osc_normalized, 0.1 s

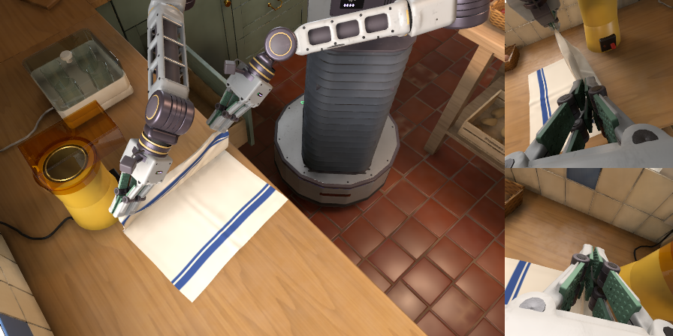R 816 -551 165, 58 -47 -66, -63 -78 1, 3. L 580 -381 158, 53 -62 -58, -76 -65 -1, 3. Camera 1157 -202 907, -52 -10 -85, -9 99 -6

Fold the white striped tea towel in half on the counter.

[0.059, 0.037, -0.082, 0.034, 0.032, 0.022, 0.90, 0.054, 0.040, -0.068, 0.011, 0.017, 0.055, 0.90]
